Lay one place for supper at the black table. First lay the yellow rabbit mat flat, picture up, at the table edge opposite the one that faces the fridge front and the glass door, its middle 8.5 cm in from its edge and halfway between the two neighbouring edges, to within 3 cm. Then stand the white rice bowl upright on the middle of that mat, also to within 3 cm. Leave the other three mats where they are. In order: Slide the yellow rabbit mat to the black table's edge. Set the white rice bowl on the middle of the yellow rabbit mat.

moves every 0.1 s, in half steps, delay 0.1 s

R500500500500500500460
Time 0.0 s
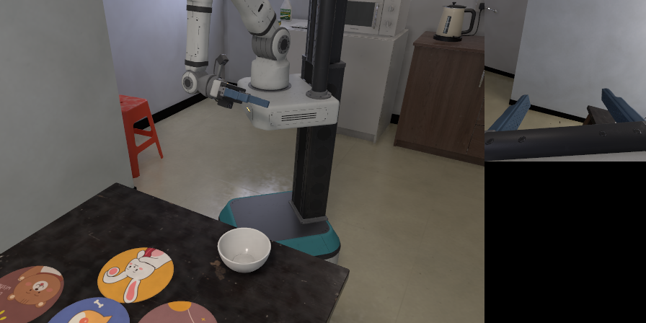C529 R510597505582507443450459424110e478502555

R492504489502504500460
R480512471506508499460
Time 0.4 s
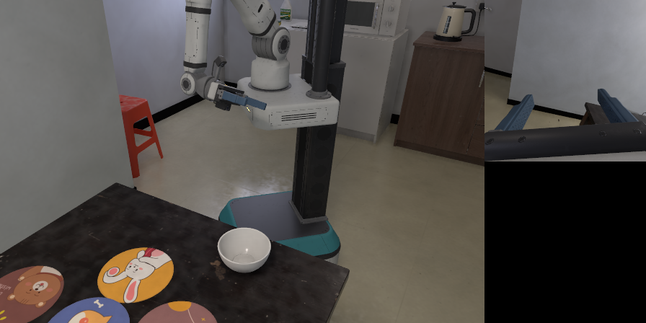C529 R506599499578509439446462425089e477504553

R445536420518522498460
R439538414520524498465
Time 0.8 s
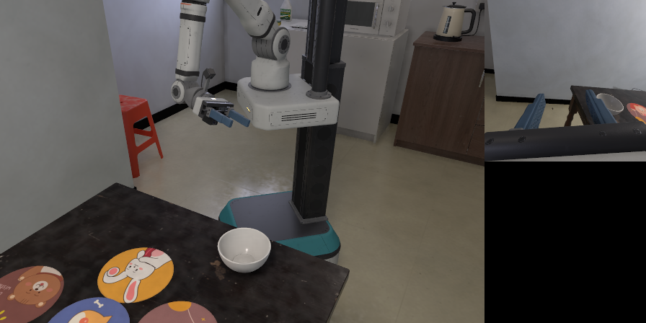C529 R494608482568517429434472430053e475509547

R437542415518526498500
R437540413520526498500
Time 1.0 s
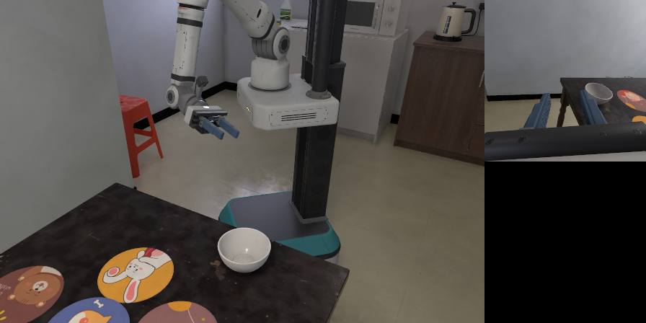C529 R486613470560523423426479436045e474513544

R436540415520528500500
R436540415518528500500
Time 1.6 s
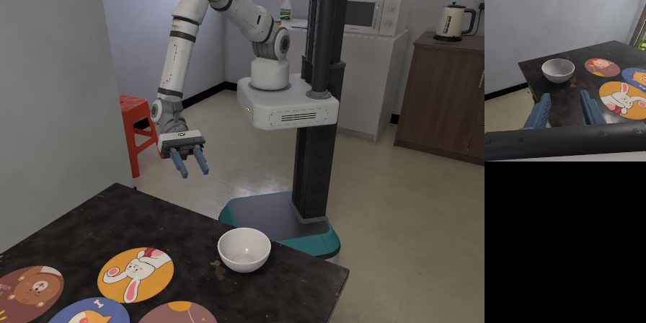C529 R468625446540538416412491454045e473524535

R438542417518526500500
R436540417518526498500
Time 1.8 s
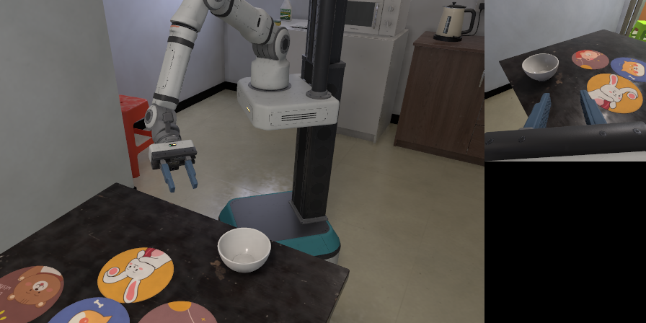C529 R461630437533543416408494461045e474529531

R436538419518526498500
R439538423518524498500
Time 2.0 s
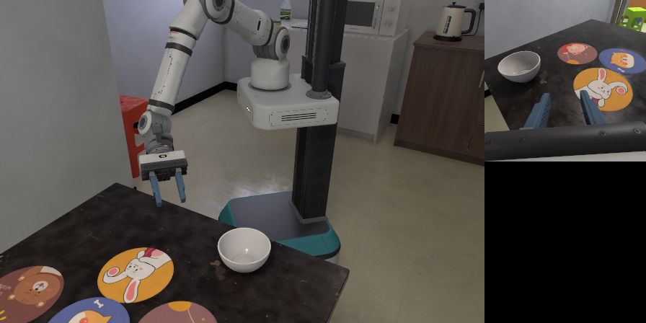C529 R455634428526548416405497469045e473535528

R452532436516520499500
R464524454512516500500
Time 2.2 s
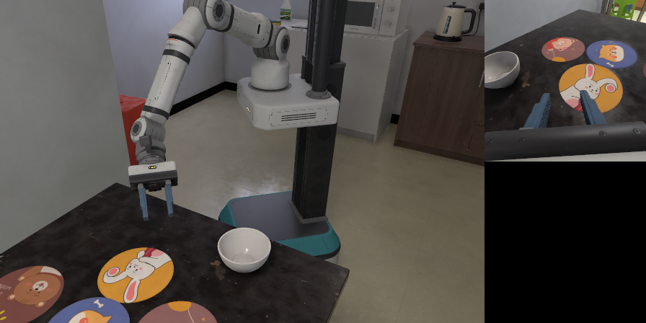C529 R448639420519554418403500477045e473541525

R478512474506510501500
R489504488502506502500
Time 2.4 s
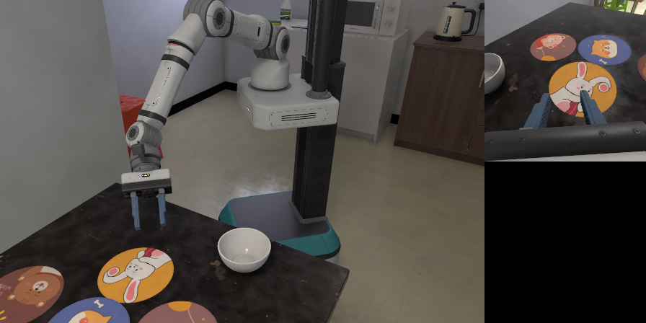C529 R447640418517556419402501480045e473543524

hold
hold
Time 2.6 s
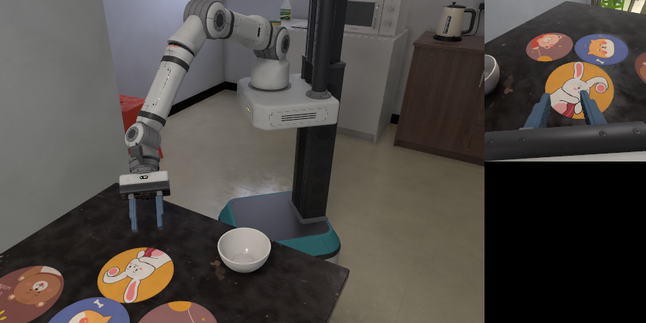C529 R446640417516556419402500481045e474544523

hold
R501506496506498501500
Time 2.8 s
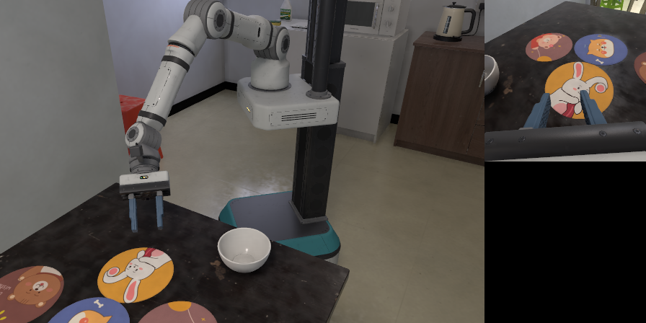C529 R446640417516556419402500481045e474544523

R501514487513498503500
R500520480519500504500
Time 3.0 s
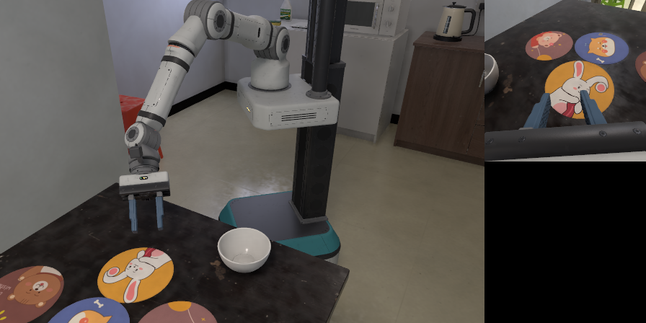C529 R446641416516560421402500480045e474545523

R499522478521500504500
R497524476524500505500
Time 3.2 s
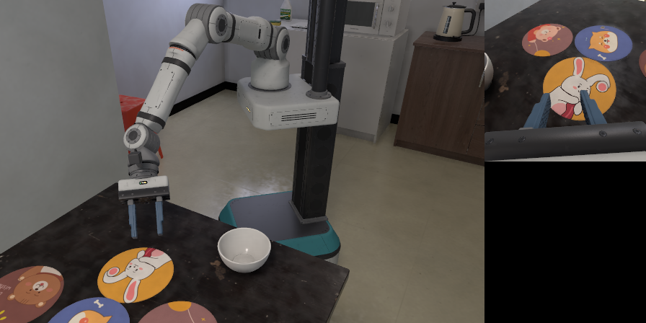C529 R446643414515566426402500480045e475548521

R495526476526500505500
R498526478524502505500
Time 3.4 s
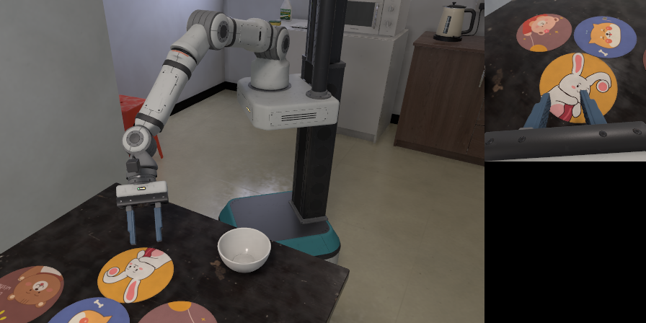C529 R446646411514573433402500480045e476553519

R496526482519502504500
R497526486515500503500
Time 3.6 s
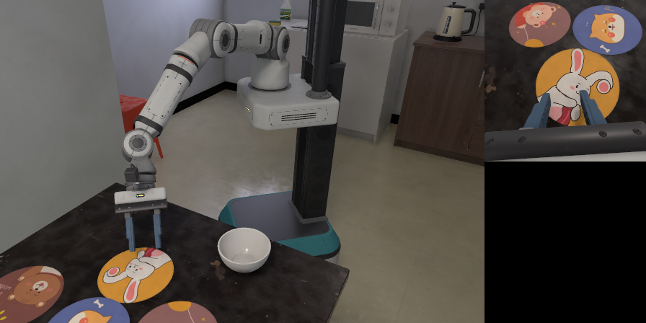C529 R446649409512577438402500481045e477558517

R498528492511500502500
R499526496506500501500
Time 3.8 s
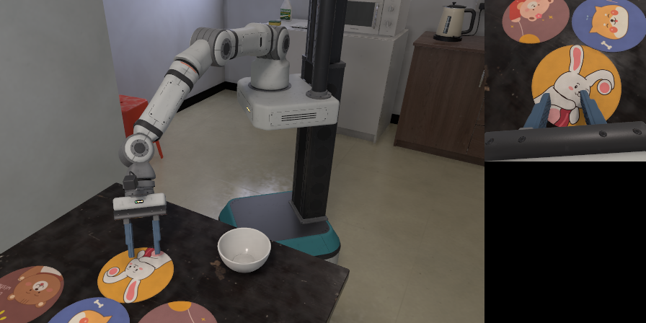C529 R445653408512581442402500481045e478563516

R500524498
R500514500
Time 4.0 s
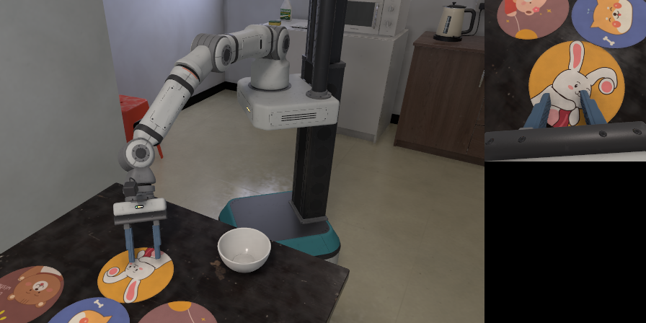C529 R445654408512581442402500480045e478566516

hold
hold
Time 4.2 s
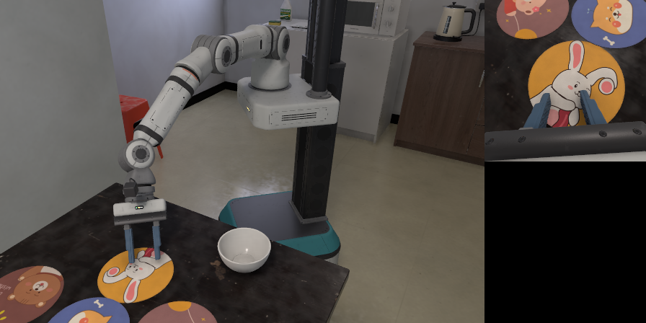C529 R445654408512580442402500480045e477566516

R513508512
R525506523
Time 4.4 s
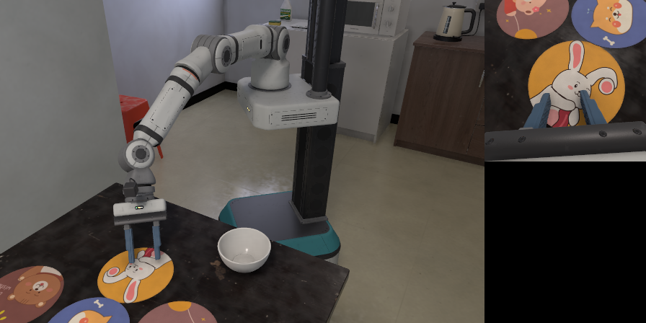C529 R446654408511580442402500480045e478564516

R541506539
R547506548
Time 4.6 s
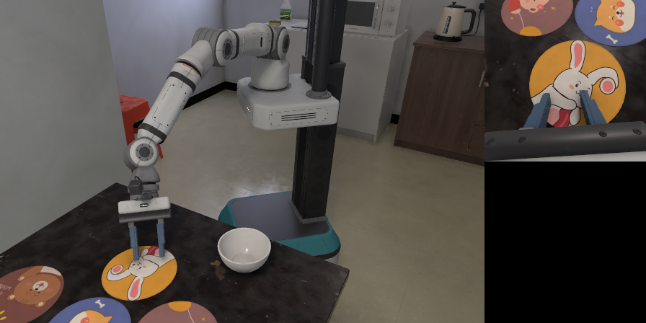C529 R450654412511580442402500481045e479557516

R549506551
R551506551502500500500
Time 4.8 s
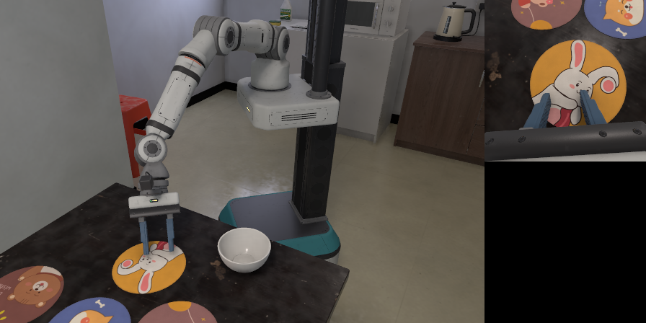C529 R454654417511580441402500481045e481550517

R551506551
R552506553
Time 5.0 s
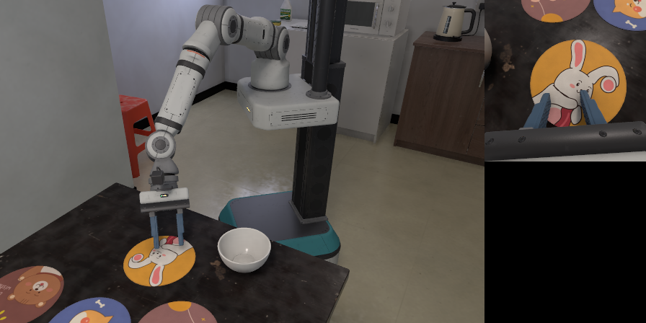C529 R459654421511580441402500481045e483544518

R552506553
R552506553
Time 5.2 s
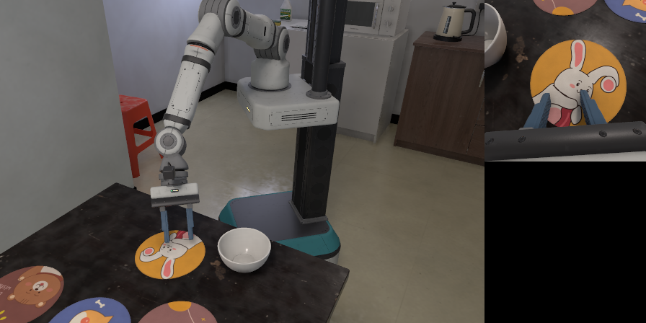C529 R464654427511580441402500481045e485539519

R551506551
R547506548
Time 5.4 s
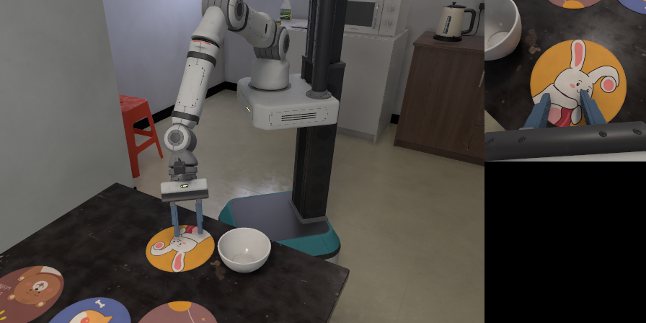C529 R469654432511580442402500481045e487534520

R539506539
R529506531502500500500
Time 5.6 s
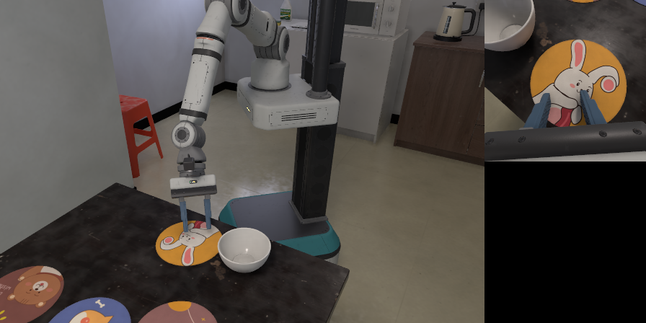C529 R474654436511580442402500481045e489532521

R518506519
hold
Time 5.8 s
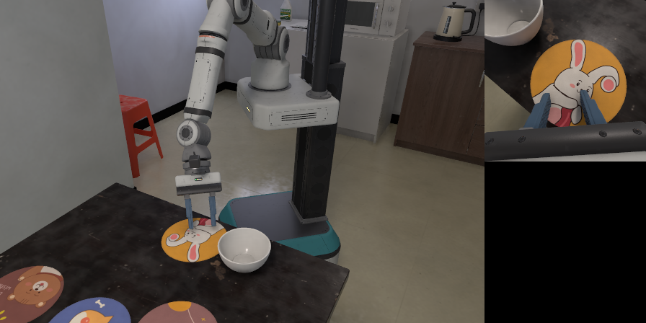C529 R475654437511580442402500481045e490530522

hold
hold
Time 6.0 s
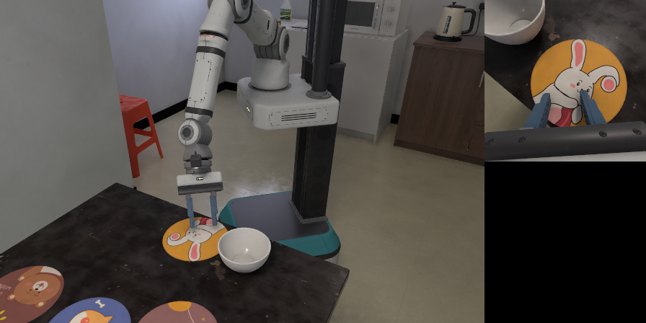C529 R475654437511580442402500481044e490530522

hold
R505486497498502498500
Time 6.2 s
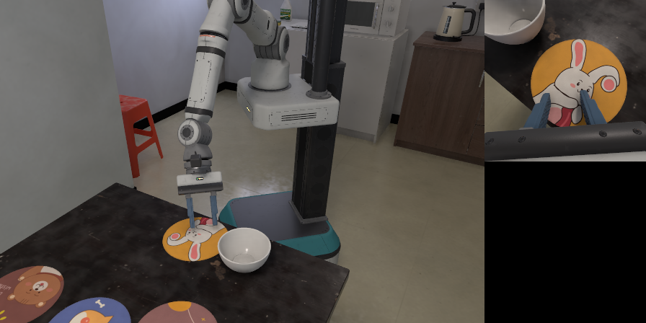C529 R475654438511580442402500481045e490530522

R509464486493504493500
R517440464485508489500
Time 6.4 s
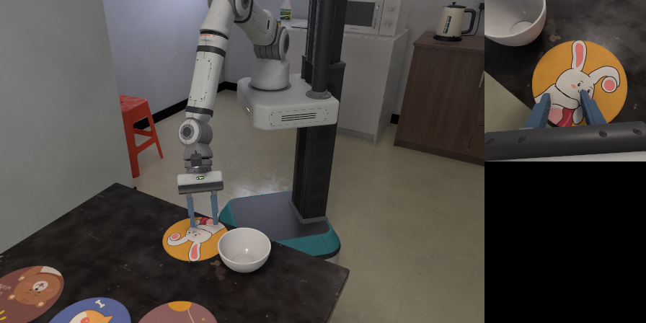C529 R476650436512579440402501482045e490528522

R522436447480512484500
R527442433476514481500
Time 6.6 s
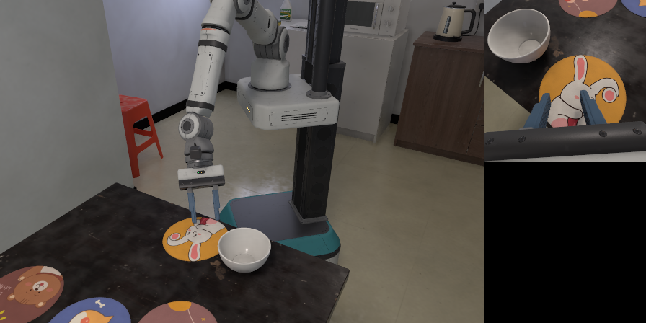C529 R479644431514574434401506486045e492526523

R527454431475516479500
R527462433476514481500
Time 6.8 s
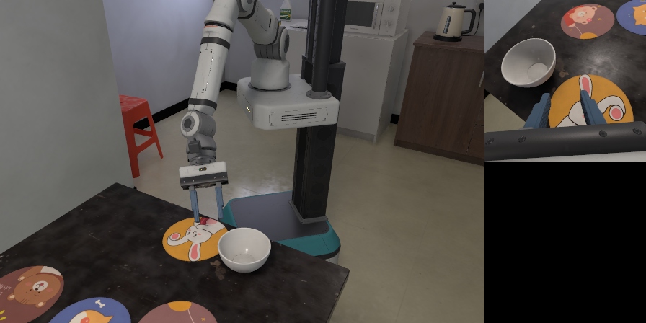C529 R482639423515566427401513491045e493527522

R524466438476514482500
R519474451481510486500
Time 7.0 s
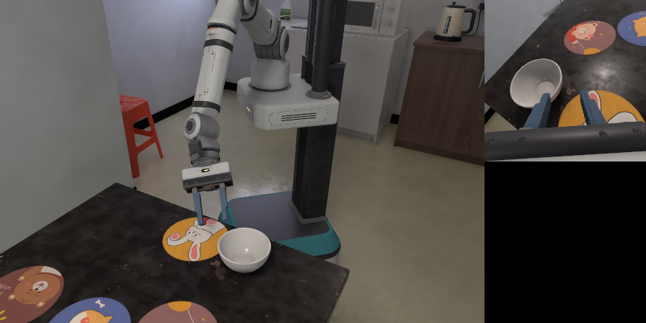C529 R485634415515557419402520496045e495529520

R514484467486508491500
R507492482493504495500
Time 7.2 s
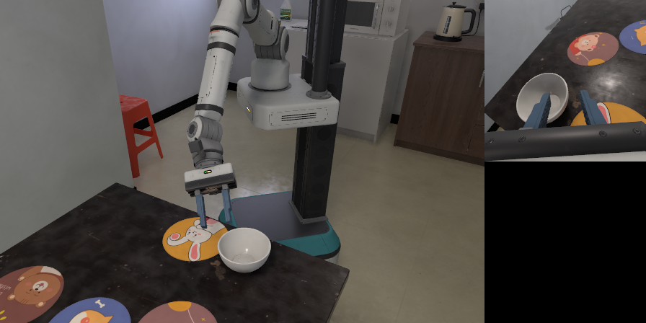C529 R486633413515554417403522497045e496530519

hold
hold
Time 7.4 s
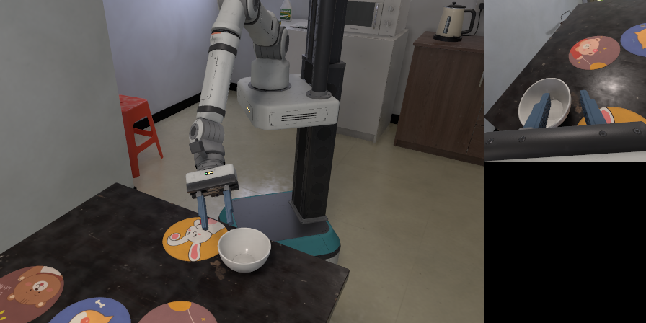C529 R486633412515553417403523497045e496531519

hold
R502514491
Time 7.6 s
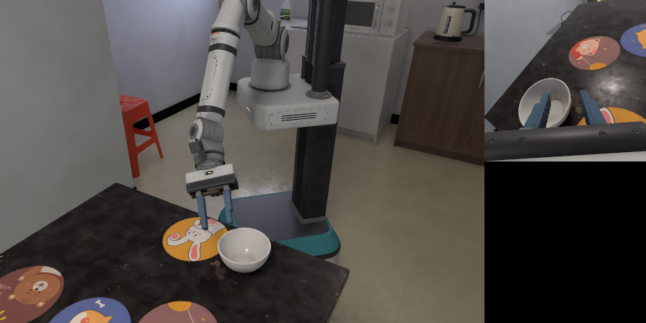C529 R486633412515553417403523497045e496531519

R504530481
R506546472
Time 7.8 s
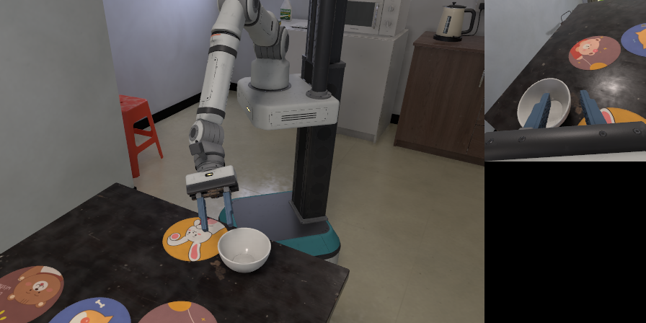C529 R486636410515553417403523497045e496534517

R508550468
R508544470
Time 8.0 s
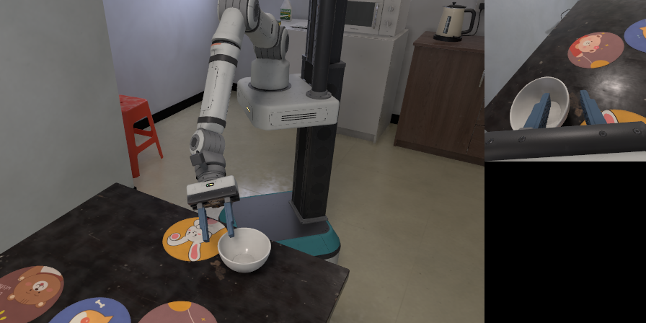C529 R487641407515553417403523497045e496540515

R507536474
R504526481
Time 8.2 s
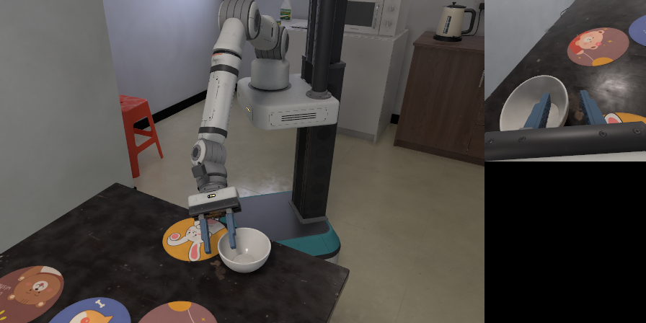C529 R488645404515553417403523497045e497544513

R503522485
R502512489
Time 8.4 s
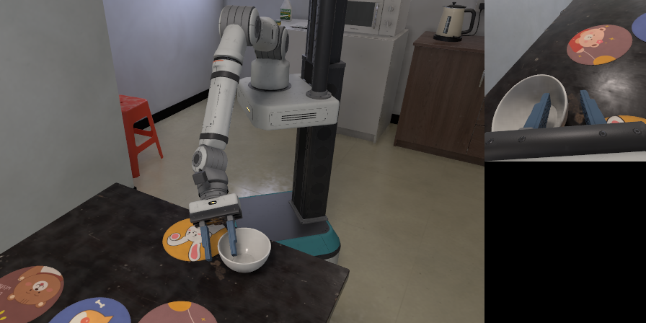C529 R488648402515553417403523497045e497547512

hold
hold
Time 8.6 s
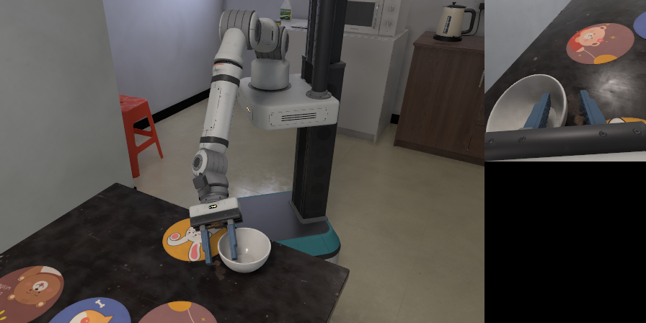C529 R489648401515553417403523497045e497548511

R500498502500500500460
R500500500500500500460
R500500500500500500460
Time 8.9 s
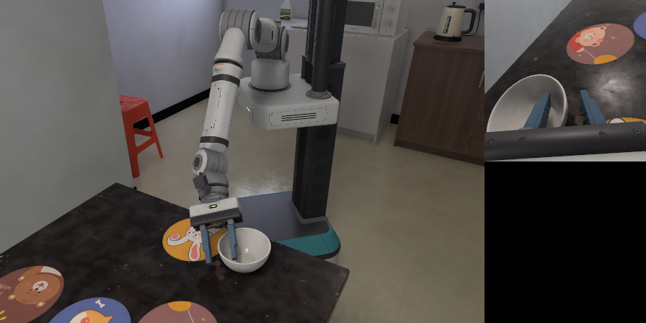C529 R489648401515553417403523497045e497548511

hold
R500500500500500500464
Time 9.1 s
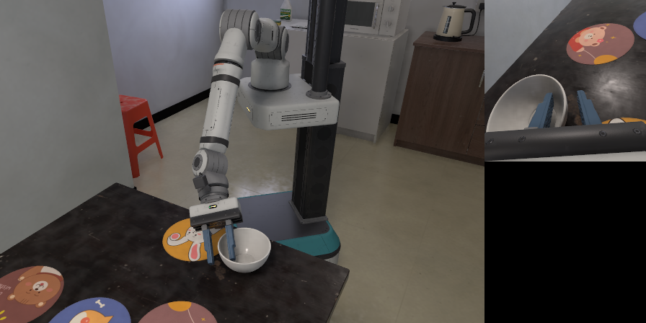C529 R489648401515553417403523497023e497548511

hold
hold
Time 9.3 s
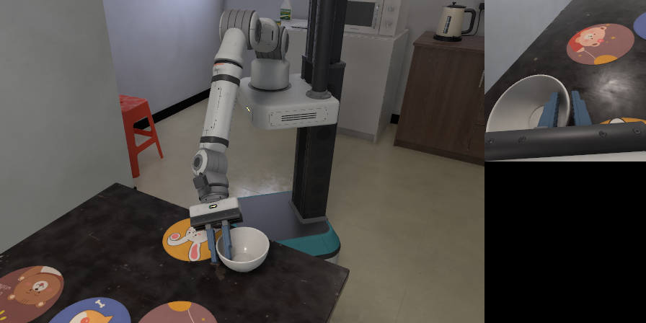C529 R489648401515553417403523497018e497548511

hold
R500502500
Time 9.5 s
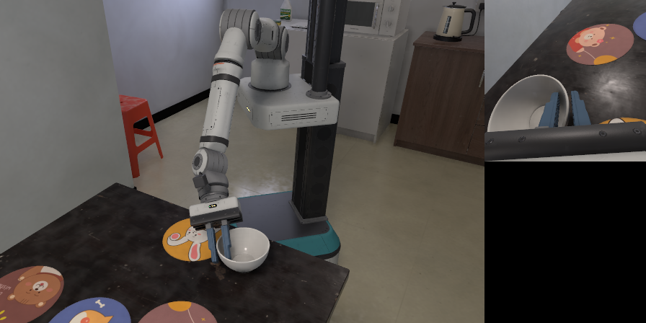C529 R488648402515553417403523497017e497548511

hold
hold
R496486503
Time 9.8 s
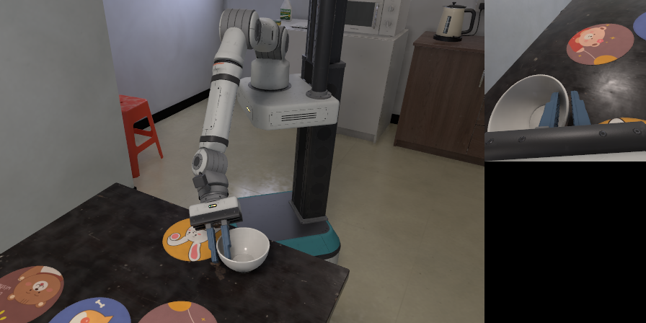C529 R488648402515553417403523497017e497548511

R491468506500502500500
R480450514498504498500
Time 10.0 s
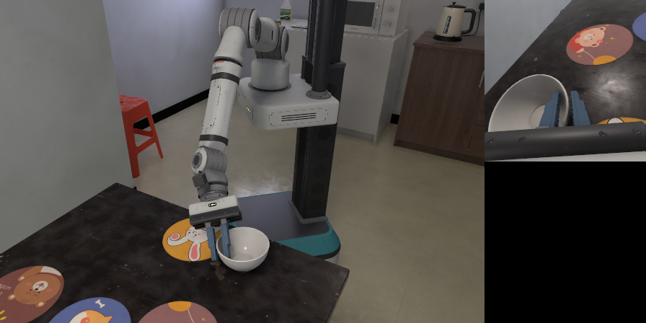C529 R488645402515553417403523497016e497545512

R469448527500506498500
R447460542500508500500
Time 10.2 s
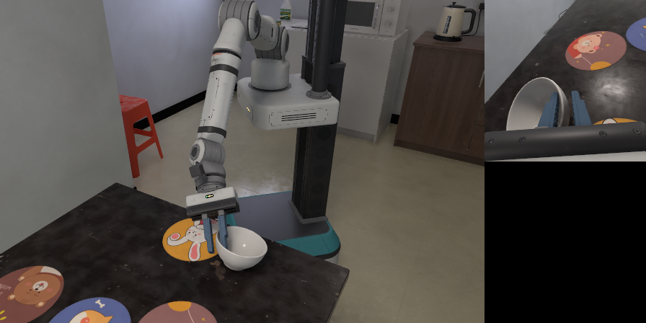C529 R484640405513553416403523499019e496540515

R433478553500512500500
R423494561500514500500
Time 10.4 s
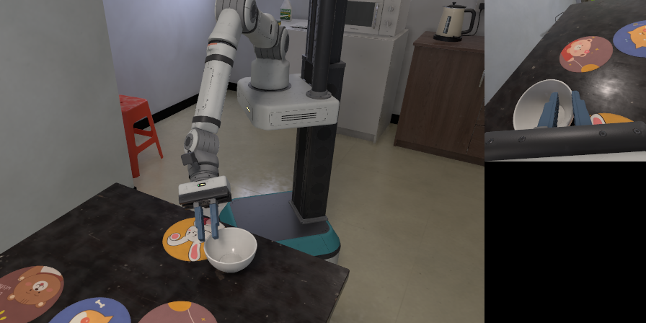C529 R477637410510553416403523503019e493536518

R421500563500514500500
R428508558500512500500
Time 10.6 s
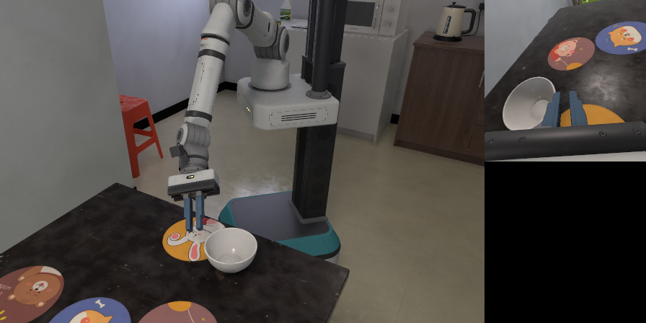C529 R467637418505553415403523509000e489533521

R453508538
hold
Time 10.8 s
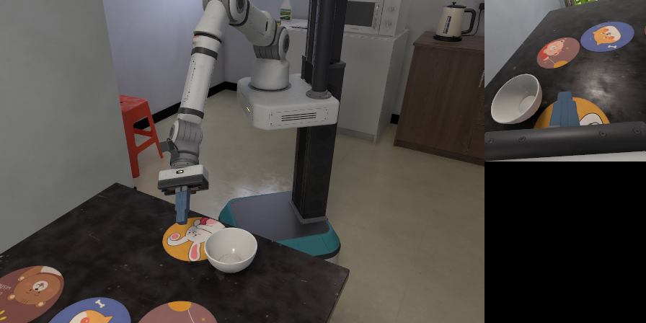C529 R463638422503553415403524511000e486532522

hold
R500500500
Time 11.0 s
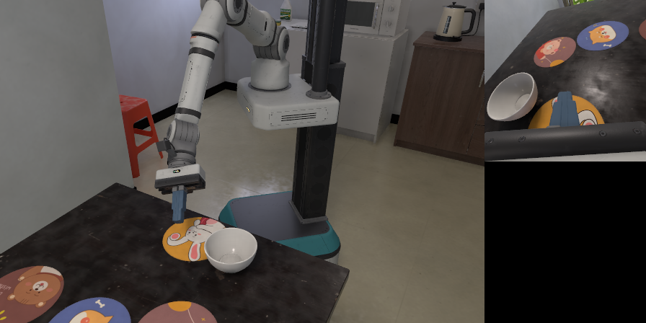C529 R463638422503553415403523511000e485532522

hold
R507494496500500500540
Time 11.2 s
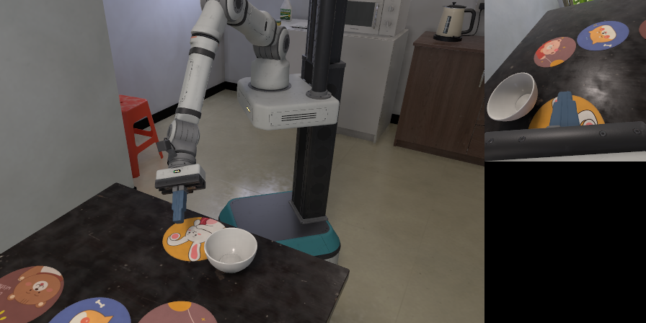C529 R463638422503553415403523511000e485532522

R524486489500500500540
R545478481500500500540
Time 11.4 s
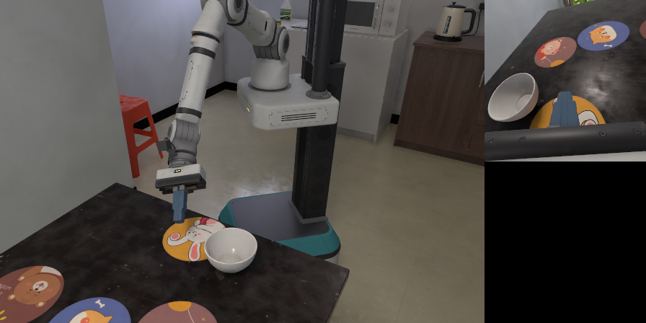C529 R465637421503553415403523511003e487531522

R563480471500498500540
R567484468500498500533
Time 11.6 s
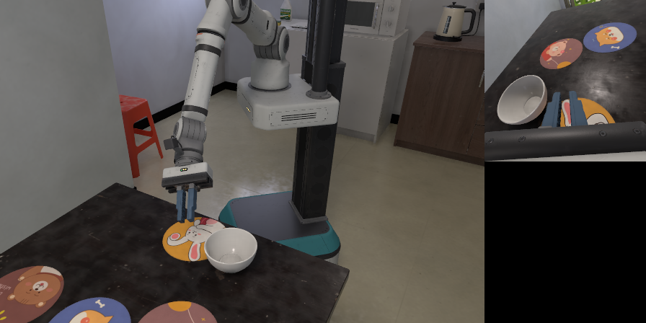C529 R471634418504553415403524511021e491530521

R556490474
R538492484
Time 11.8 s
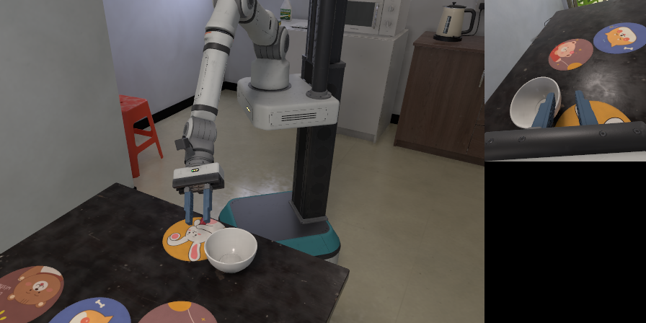C529 R478633415504553415403523510039e495529520

R517496492
hold
